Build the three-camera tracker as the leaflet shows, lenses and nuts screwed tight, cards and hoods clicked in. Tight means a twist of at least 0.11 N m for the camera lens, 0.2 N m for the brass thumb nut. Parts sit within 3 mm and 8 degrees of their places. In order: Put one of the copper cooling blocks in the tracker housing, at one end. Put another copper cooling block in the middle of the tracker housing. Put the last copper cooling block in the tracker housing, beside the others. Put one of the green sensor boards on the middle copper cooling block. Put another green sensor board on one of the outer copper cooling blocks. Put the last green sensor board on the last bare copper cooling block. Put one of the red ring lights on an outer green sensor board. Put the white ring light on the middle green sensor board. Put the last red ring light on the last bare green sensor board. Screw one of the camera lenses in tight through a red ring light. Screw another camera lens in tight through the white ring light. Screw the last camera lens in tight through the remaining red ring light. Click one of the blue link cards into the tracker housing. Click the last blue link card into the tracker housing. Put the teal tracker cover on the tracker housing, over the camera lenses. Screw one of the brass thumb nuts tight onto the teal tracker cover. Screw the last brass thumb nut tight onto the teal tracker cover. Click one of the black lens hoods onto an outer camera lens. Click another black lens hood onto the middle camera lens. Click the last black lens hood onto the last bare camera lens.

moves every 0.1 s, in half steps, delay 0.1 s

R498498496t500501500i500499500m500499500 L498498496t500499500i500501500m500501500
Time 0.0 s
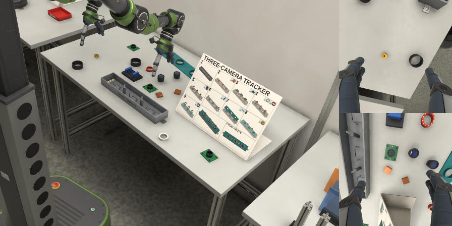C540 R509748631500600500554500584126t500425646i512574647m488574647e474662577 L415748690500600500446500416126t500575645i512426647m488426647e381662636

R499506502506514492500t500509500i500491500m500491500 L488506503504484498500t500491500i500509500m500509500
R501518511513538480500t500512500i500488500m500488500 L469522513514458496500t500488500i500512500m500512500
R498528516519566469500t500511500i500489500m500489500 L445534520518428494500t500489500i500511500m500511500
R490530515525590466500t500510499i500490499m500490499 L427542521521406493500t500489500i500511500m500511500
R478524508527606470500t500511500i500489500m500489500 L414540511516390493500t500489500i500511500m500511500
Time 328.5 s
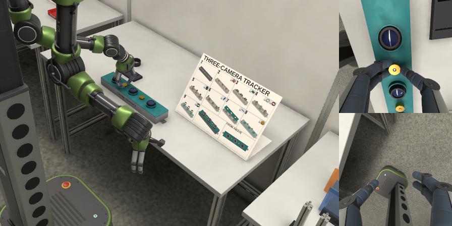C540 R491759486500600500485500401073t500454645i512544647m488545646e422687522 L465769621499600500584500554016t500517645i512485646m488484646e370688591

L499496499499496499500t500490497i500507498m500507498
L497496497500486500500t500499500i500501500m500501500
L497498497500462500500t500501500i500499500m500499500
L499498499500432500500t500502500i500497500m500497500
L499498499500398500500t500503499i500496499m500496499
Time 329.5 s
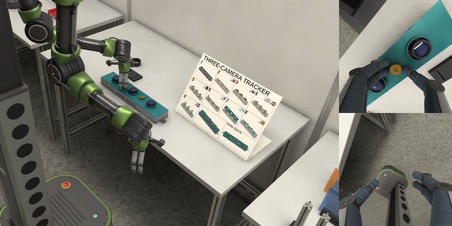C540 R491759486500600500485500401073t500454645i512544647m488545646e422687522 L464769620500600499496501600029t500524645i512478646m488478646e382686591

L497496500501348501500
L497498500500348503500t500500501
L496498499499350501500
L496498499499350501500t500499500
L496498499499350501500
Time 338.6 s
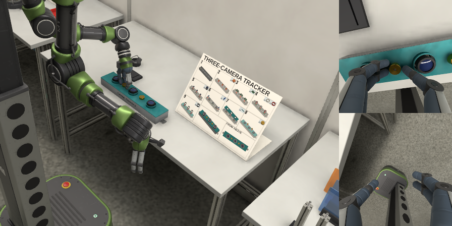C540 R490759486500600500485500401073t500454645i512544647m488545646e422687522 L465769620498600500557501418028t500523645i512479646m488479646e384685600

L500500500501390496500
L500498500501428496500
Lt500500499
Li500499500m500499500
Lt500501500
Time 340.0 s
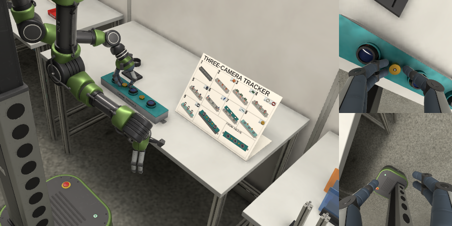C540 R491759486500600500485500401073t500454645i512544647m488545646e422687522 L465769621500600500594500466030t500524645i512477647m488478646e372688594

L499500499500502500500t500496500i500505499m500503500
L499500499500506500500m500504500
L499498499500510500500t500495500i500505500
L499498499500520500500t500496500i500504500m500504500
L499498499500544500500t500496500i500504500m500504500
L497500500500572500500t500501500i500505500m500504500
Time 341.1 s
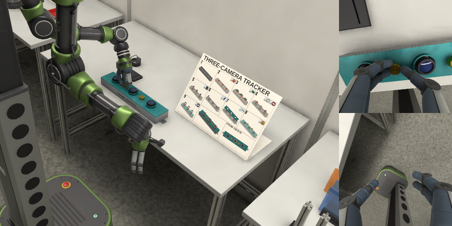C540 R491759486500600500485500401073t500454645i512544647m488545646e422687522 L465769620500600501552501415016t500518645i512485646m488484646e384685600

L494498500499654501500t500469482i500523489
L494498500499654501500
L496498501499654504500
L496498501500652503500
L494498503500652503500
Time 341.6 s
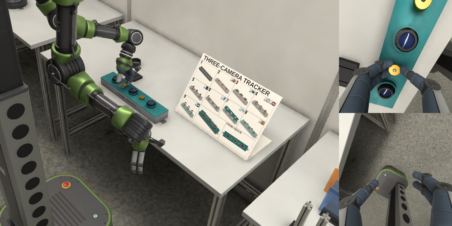C540 R491759486500600500485500401073t500454645i512544647m488545646e422687522 L465770620502600501449502414014t500516644i512487645m488484646e401678605

L494498503500654503500
L497498503503654503500
L497498503503654503500
L497498503501652501500
L497498503501642501500
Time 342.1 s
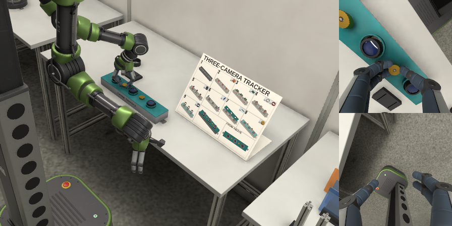C540 R491759486500600500485500401073t500454645i512544647m488545646e422687522 L464770620501600500400501505014t500516644i512487645m488484646e405677599

L499498501501628501500
L499498501503612500500
L499498501503598500500
L499498501503586500500
L499498501503576500500
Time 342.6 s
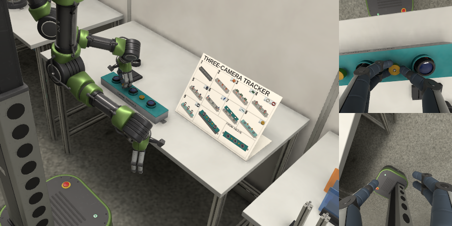C540 R491759486500600500485500401073t500454645i512544647m488545646e422687522 L464770621500600499451501587014t500516644i512486645m488484646e392683593

L499498501501568501500
L500498500501564501500
L500498500501558499500
L499498499501550499500
L497498500501534499500
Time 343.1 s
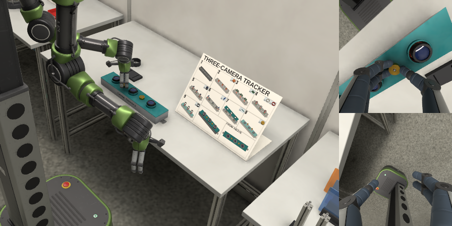C540 R491759486500600500485500401073t500454645i512544647m488545646e422687522 L464770621500600500494500600014t500516644i512486645m488484646e384686592

hold
hold
hold
hold
L499498499500498500500t500476488i500517492m500520491
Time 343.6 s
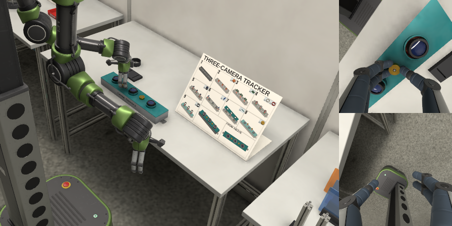C540 R491759486500600500485500401073t500454645i512544647m488545646e422687522 L464770621500600500513500599014t500516644i512486645m488484646e381687591

Lt500492497i500506498m500507498
L499498499500496500500t500501500i500499500m500499500
L497498500501496501500t500502500i500498500m500498500
L497498500501492501500t500503500i500497500m500497500
L497498500500486500500i500497500m500497500
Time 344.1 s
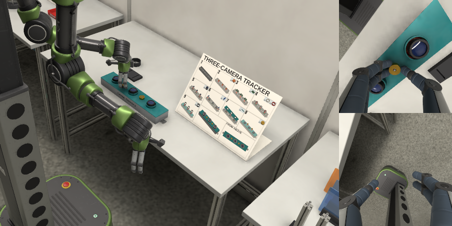C540 R491759486500600500485500401073t500454645i512544647m488545646e422687522 L464770621500600500510500599019t500519644i512484646m488482646e381687591

L499498499500468500500
L499498499500444500500
L499498499500418500500i500497500m500499500
L496498499500400500500t500502500i500497500m500498500
L497498500500402500500t500502501i500497501
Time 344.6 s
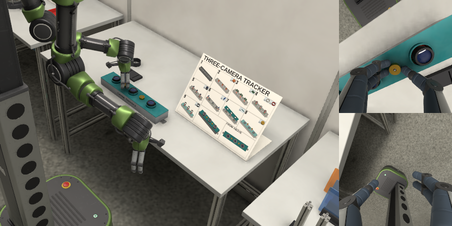C540 R491759486500600500485500401073t500454645i512544647m488545646e422687522 L464770621500600500475501597024t500521644i512480646m488479646e386685592

L497498500501416501500t500502501
L497498500501444501500
L496498499i500499500
hold
hold
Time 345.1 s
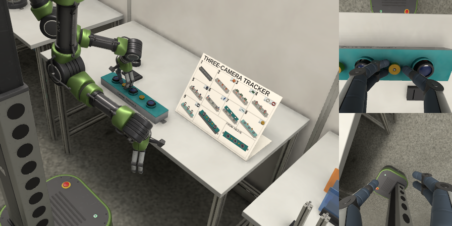C540 R491759486500600500485500401073t500454645i512544647m488545646e422687522 L464769621500600501435500576028t500523645i512478646m488478646e396682594

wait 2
L497500500500502500500t500499500i500501500
L497500500500506500500t500496500i500504500m500504500
L497500500500510500500
L497498500500518500500t500496500i500504500
L497500500500532500500t500496500i500504500m500504500
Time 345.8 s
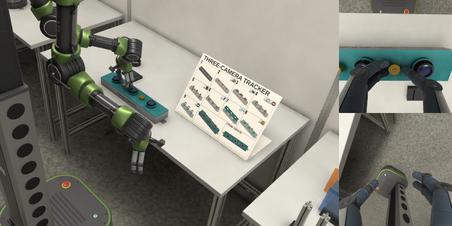C540 R491759486500600500485500401073t500454645i512544647m488545646e422687522 L464769621500600500436500577023t500520645i512480646m488480646e396682594

L499500501500548500500t500496500i500504500m500499500
L497500500500560500500t500501500i500504500
L499500501500566500500t500489495i500509497m500509497
L499500501500566500500t500476488i500518492m500519493
L499500501501560499500t500471484i500520490m500523490
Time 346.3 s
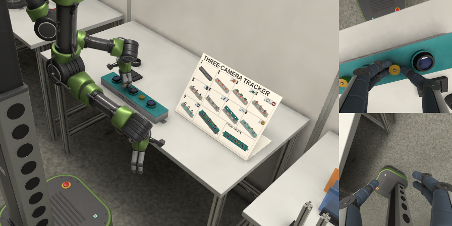C540 R491759486500600500485500401073t500454645i512544647m488545646e422687522 L464769621499600500464500593018t500518645i512485646m488481646e390684592

L500498500500554497500t500476488i500516493m500520493
L500498500500548497500t500474486i500518492m500522491
L501498499501546499500t500471484i500519491m500525489
L501498499501542499500t500470483i500519491m500527488
L501498499500538500500
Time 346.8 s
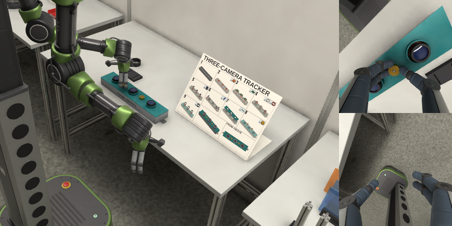C540 R490759486500600500485500401073t500454645i512544647m488545646e422687522 L464770621500600500499500600014t500515644i512488645m488482646e382686591

L501498499500532500500
L500498497500522500500
hold
L500498497
hold
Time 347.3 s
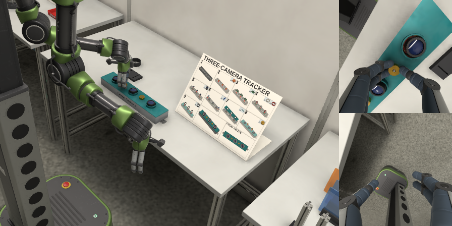C540 R491759486500600500485500401073t500454645i512544647m488545646e422687522 L464770621500600500521500598013t500515644i512488645m488482646e379687591

hold
L500498497501514499500
L500498497501528499500
L500498497500538500500
L500498497500540500500
L500498497500542500500
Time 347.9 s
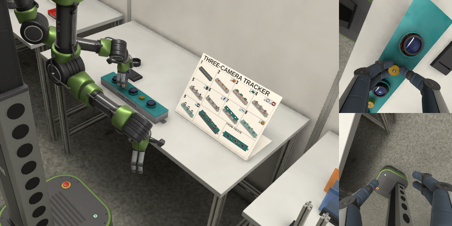C540 R491759486500600500485500401073t500454645i512544647m488545646e422687522 L464770621500600500531500595013t500515644i512488645m488483646e377687591

L500498497501540499500
L500498497501530499500
hold
hold
hold
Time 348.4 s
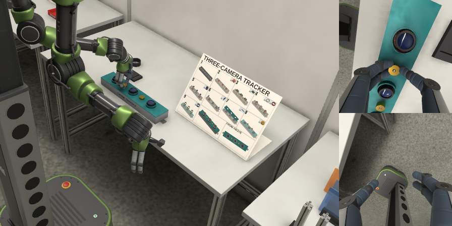C540 R490759486500600500485500401073t500454645i512544647m488545646e422687522 L464770621500600501554499584014t500515644i512487645m488483646e374688591

hold
L500498497499514499500
L500498497500528500500
L500498497500538500500
L500498497500542500500
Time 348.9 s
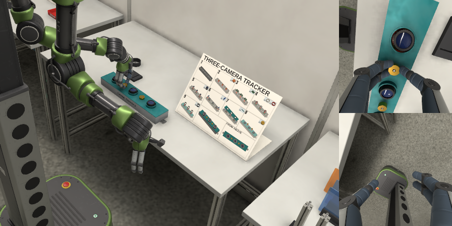C540 R491759486500600500485500401073t500454645i512544647m488545646e422687522 L464770621500600500559500581014t500515644i512487645m488483646e373688591

L499498496500542500500
L497498497500540500500
L497498497500530500500
hold
hold
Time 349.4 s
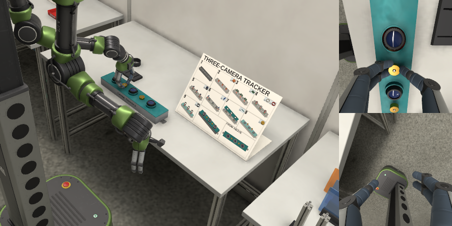C540 R491759486500600500485500401073t500454645i512544647m488545646e422687522 L464770621500600501578500563014t500515644i512487645m488482646e370688591

Lm500527486
L500498494i500514493m500528486
hold
Lt500484493i500506497m500515494
Lt500501500i500500501m500501500
L500496494t500502500i500499500m500499500
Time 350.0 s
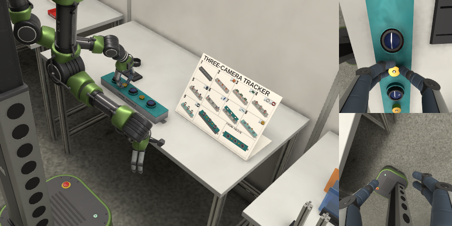C540 R490759486500600500485500401073t500454645i512544647m488545646e422687522 L464770622500600501580500560013t500515644i512491644m488481646e370688591

L500494494t500503500i500498500m500498500
L500486494t500503500i500497500m500497500
L500470494t500508500i500487501m500492500
L489454503499496499500t500518501i500475501m500484500
L466442523500492500500t500524501i500467500m500478500
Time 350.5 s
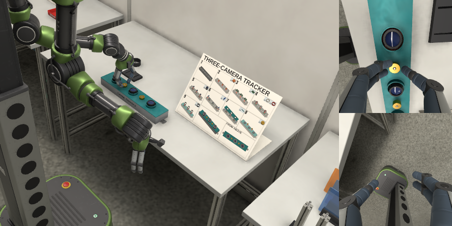C540 R490759486500600500485500401073t500454645i512544647m488545646e422687522 L464766621500600501580500559028t500523644i512483645m488475646e369689590

L433446551500482500500t500519501i500476501m500483500
L399458577500470500500i500488500
L373476597500456500500i500497501
L362488606500448500500
L357494608500442500500t500501500
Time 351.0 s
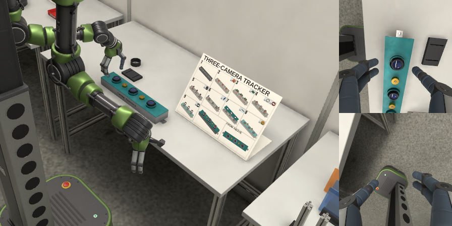C540 R491759486500600500485500401073t500454645i512544647m488545646e422687522 L448758635501600500568499573072t500545645i512455646m488456646e359689588

L357498608501438501500
L355502610501436501500
L355506610500436503500
L358512610501438501500
L359522608501442501500
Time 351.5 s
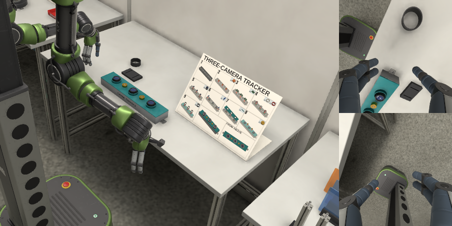C540 R490759486500600500485500401073t500454645i512544647m488545646e422687522 L419758657501600499530500595073t500546645i512456647m488456646e352688581

L376534594501452501500
L406548573501462501500
L440546547503476503500
L468530524
L485514510501494501500
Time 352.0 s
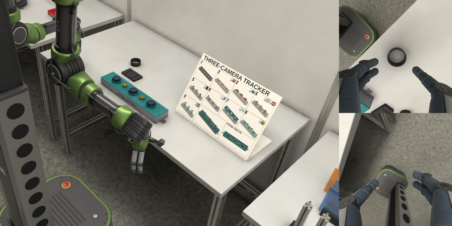C540 R490759486500600500485500401073t500454645i512544647m488545646e422687522 L399765673501600499503501600073t500546645i512456647m488456646e357689582

hold
hold
hold
L500520500501500501500t500496500i500504500m500504500
L501542499t500495500i500505500m500505500
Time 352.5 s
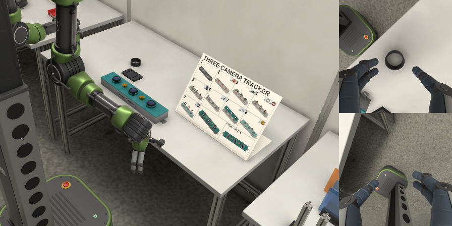C540 R490759486500600500485500401073t500454645i512544647m488545646e422687522 L397767674500600500500500600073t500546645i512456647m488456646e357689583

L501556499t500495500m500505500
L500556497t500495500i500505500m500505500
L501544499t500495500i500505500m500505500
L501532499t500495500i500505500m500505500
L499518499t500495500i500505500m500505500
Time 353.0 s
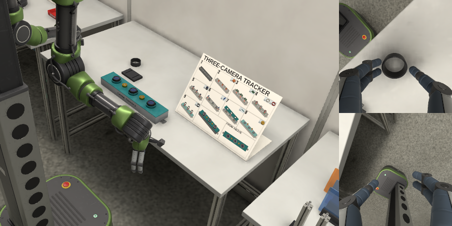C540 R490759486500600500485500401073t500454645i512544647m488545646e422687522 L397777674500600500500500600058t500538645i512463647m488463646e359689586

Lt500495500i500505500m500505500
Lt500495500i500505500m500505500
Lt500494499i500505499
Lt500480494i500515496m500515497
Lt500467488i500525493m500525493
Lt500464485i500528491m500528491
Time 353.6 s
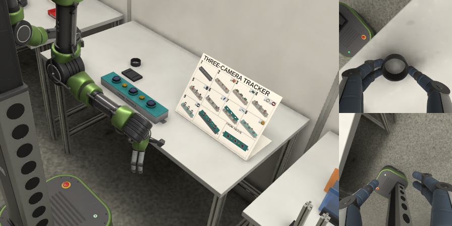C540 R490759486500600500485500401073t500454645i512544647m488545646e422687522 L397779674500600500500500600049t500533645i512467646m488467647e359689587

Lt500465486i500530491m500530491
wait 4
L501500499
hold
hold
hold
L499486499
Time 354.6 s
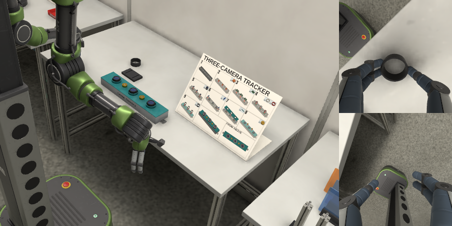C540 R490759486500600500485500401073t500454645i512544647m488545646e422687522 L398779674500600500500500600048t500532644i512467646m488467646e359689587

L500470497
L507442493
L520420483500498500500
L548406463
L579406440500496500500
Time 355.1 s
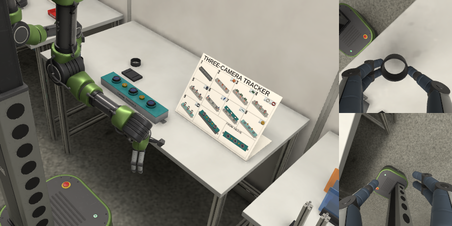C540 R490759486500600500485500401073t500454645i512544647m488545646e422687522 L400769672500600501500499600048t500532644i512467646m488467646e357689584

L605424419499494499500
L624448406497494500500
L632472400497494500500
L638486397497494500500
L639496396499494499500
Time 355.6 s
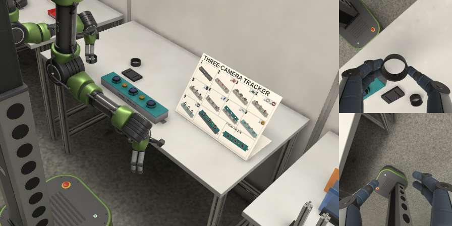C540 R490759486500600500485500401073t500454645i512544647m488545646e422687522 L420757657499600500497500600048t500532644i512467646m488467646e355689584

L636502396499494499500
L628508402499494499500
L615514412
L584524434
L553530457499498499500
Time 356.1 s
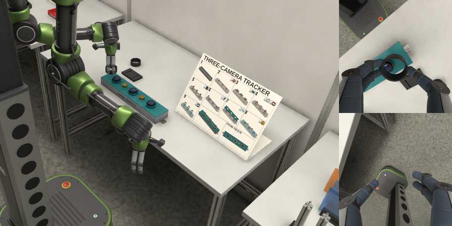C540 R491759486500600500485500401073t500454645i512544647m488545646e422687522 L449758636500600500493500600048t500532644i512467646m488467646e368689591

L524524479
hold
hold
L499500499499500499500
hold
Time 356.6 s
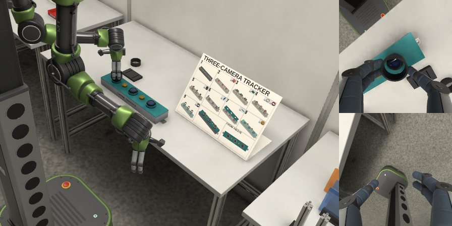C540 R490759486500600500485500401073t500454645i512544647m488545646e422687522 L454762632500600500492500600048t500532644i512467646m488467646e374688592

hold
L497506500
L496514499
L496520499
L497522500
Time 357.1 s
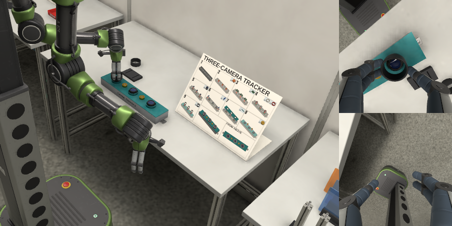C540 R491759486500600500485500401073t500454645i512544647m488545646e422687522 L454763632500600499492501600048t500532644i512467646m488467646e374688592

L499520499
L499520499
hold
Lt500466487m500531490
hold
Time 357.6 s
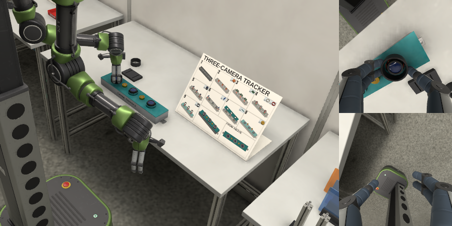C540 R491759486500600500485500401073t500454645i512544647m488545646e422687522 L454767632500600499492501600048t500532644i512467646m488467646e375688592

hold
L497506500
L497512500
L497518500
L497522500
L497522500
Lt500465486m500529491
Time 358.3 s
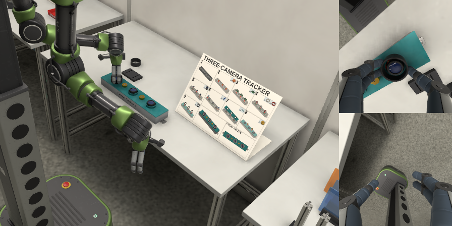C540 R490759486500600500485500401073t500454645i512544647m488545646e422687522 L454768632501600499492501600048t500532644i512467646m488467646e375688592

L497510500
L497502500
L499496499
L499492499
L499490499
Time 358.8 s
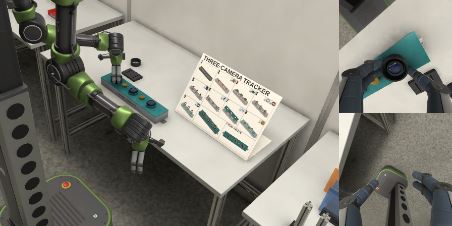C540 R490759486500600500485500401073t500454645i512544647m488545646e422687522 L454768632500600499492501600048t500532644i512467646m488467646e375688592

hold
hold
L499492499
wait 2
L499496499t500481495i500516497m500515497
L499498499t500501500i500501500m500501500
Lt500501500i500499500m500499500
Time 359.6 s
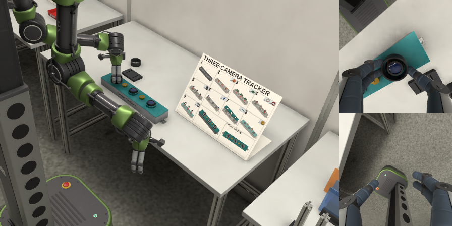C540 R491759486500600500485500401073t500454645i512544647m488545646e422687522 L454768632500600499492501600049t500532644i512466647m488466646e375688592

L499496499t500502500i500497500m500498500
L497486500t500502500i500496500m500497500
L494474500t500508500i500492500m500492500
L477454506500496500500t500512500i500492500m500491500
L455438514500490500500t500509501
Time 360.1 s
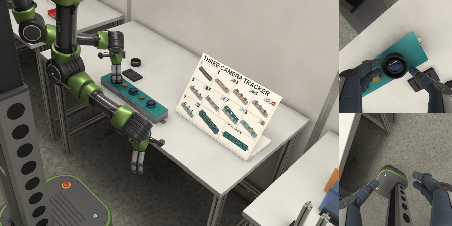C540 R491759486500600500485500401073t500454645i512544647m488545646e422687522 L454766632500600499492501600058t500537645i512461647m488462647e374688592

L415442529500478500500
L379458543500468500500
L353478552500456500500
L343490556500450503500
L343500556500450503500
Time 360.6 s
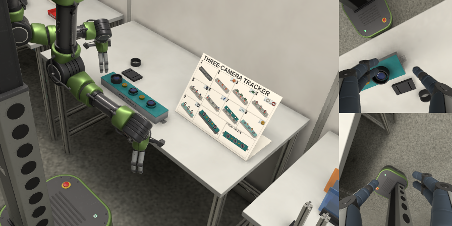C540 R490759486500600500485500401073t500454645i512544647m488545646e422687522 L433756640501600499472501596074t500546646i512456647m488456646e361689589

L346506553501452501500
L365516546501460501500
L390522538501468501500
L429518523
L463512512
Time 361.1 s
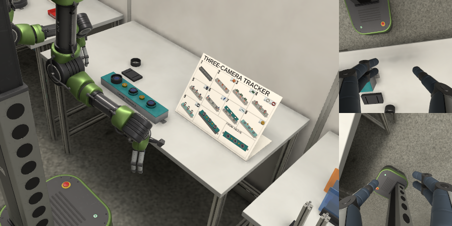C540 R490759486500600500485500401073t500454645i512544647m488545646e422687522 L405758650501600499445501584074t500546646i512456647m488456646e350688580

hold
L496502501501498501500
hold
hold
B503499500
